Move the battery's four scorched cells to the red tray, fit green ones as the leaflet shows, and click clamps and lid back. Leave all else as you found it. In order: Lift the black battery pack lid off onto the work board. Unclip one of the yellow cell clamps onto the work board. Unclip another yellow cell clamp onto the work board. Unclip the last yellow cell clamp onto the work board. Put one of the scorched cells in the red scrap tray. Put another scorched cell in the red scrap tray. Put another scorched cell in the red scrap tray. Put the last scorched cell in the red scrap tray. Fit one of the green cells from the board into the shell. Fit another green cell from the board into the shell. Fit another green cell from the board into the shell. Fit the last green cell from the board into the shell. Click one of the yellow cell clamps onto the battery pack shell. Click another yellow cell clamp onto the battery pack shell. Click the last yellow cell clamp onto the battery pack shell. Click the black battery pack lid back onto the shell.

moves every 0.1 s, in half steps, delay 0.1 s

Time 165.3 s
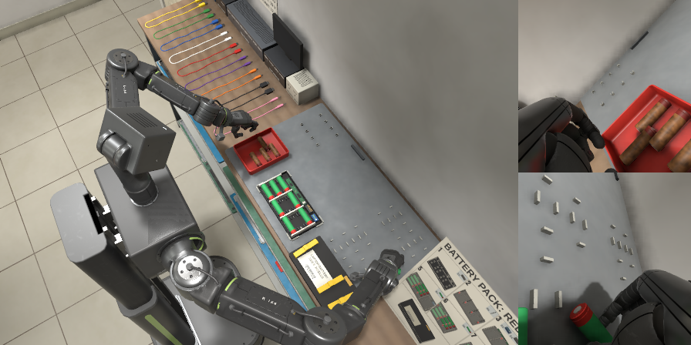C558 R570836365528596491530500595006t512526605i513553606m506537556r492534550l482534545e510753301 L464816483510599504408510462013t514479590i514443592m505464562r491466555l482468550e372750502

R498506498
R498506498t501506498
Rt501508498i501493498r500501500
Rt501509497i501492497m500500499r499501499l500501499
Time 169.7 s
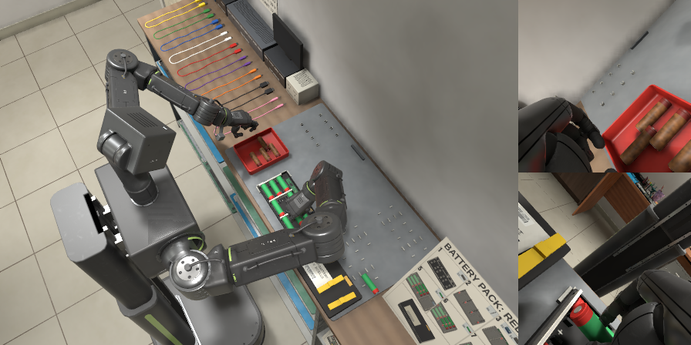C558 R504828408494599508414499449006t513526604i513553605m506537554r492536548l482535543e515748355 L463816484510599504408510462013t514479590i514443592m505464562r491466555l482468550e372751502

hold
hold
hold
R500500496
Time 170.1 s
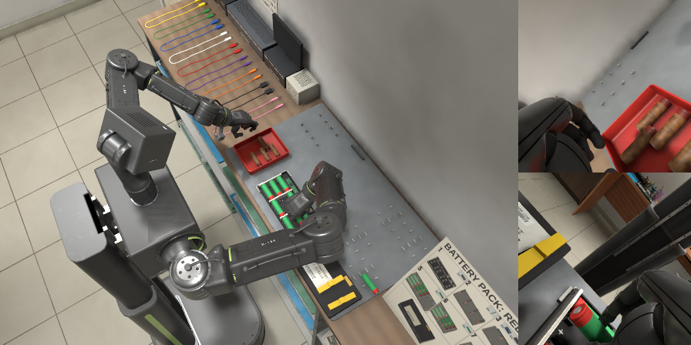C558 R504828407494599509414499449006t512526605i513553605m506537555r492535549l482534545e515748355 L463816484510599504408510462013t514479590i514443592m505464562r491466555l482468550e372751502

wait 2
R502506494504502500500
R504510494504506502500
R504514496
R502514498
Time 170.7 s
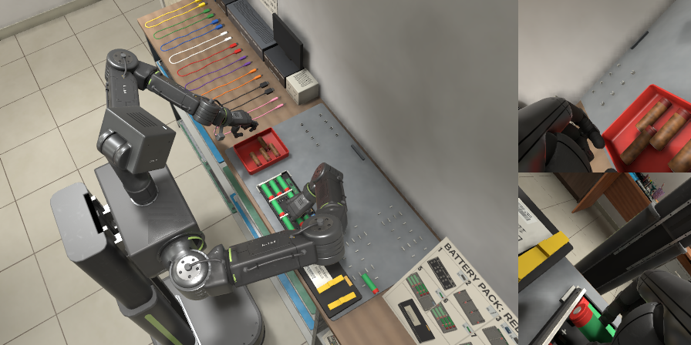C558 R504829407494599510413500450006t512526605i513553605m506537555r492535549l482534545e516749354 L463816484510599504408510462013t514479590i514443592m505464562r491466555l482468550e372751502

R498510502502502500500
R494506504
R494502506
R494500506502500500500
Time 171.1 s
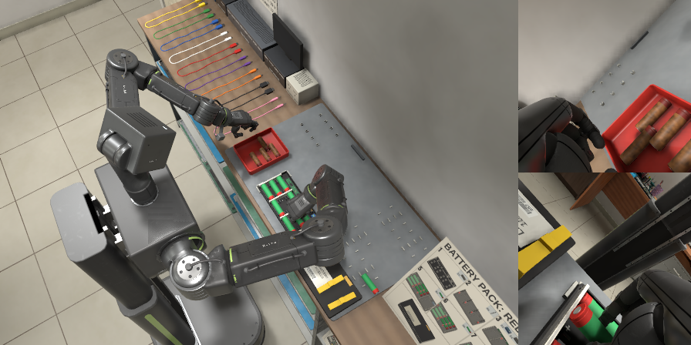C558 R504831408494599511413500451006t512526605i513553605m506537555r492535549l482534545e516751354 L463816484510599504408510462013t514479590i514443592m505464562r491466555l482468550e372751502

R496502502506500504500
R498506500512500505500
R500508496517500509500
R502510494519500509500
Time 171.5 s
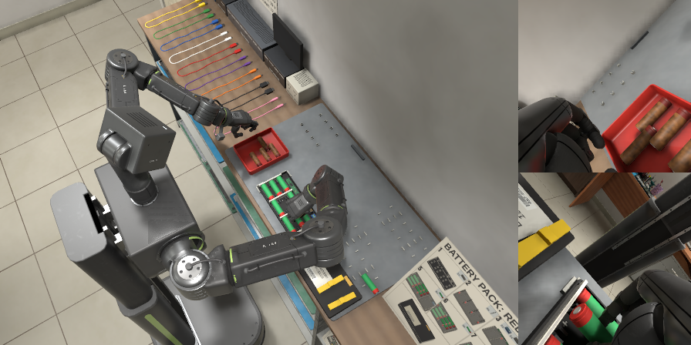C558 R504832409492599514413500451006t512526605i513553605m506537555r492535549l482534545e516752354 L463816484510599504408510462013t514479590i514443592m505464562r491466555l482468550e372751502

R501510492517500509500
R501510492515500507500e503508482
R501510492e501508492 Le504500504
R502512494
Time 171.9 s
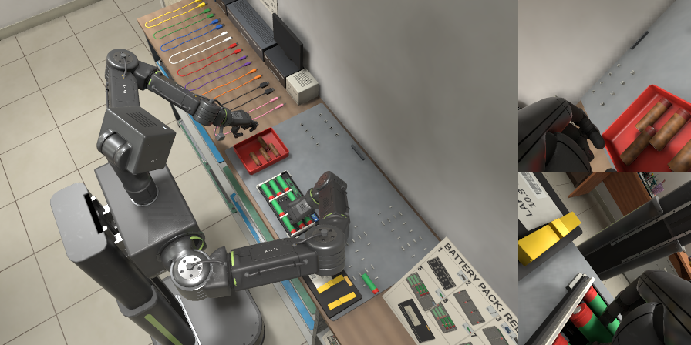C558 R504833408488597523413500451006t512526605i513553605m506537555r492535549l482534545e516754349 L463816484510599504408510462013t514479590i514443592m505464562r491466555l482468550e372751502

R500512496
R500508498
hold
hold
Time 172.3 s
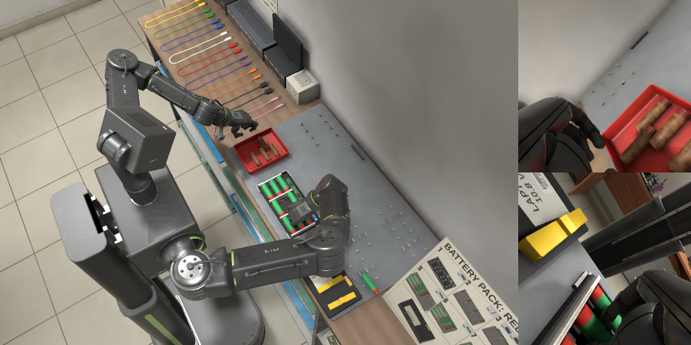C558 R504835408487596524413501452006t512526605i513553605m506537555r492535549l482534545e516755349 L463816484510599504408510462013t514479590i514443592m505464562r491466555l482468550e372751502

Rt502506498m500500501l501500500
Rt502507498i501493498
R498502496t502508498i501492498m500500499r500501499l501501499
R498502496t502509498i501490497
Rt502510497i501489496m500500498r500501498l500501498
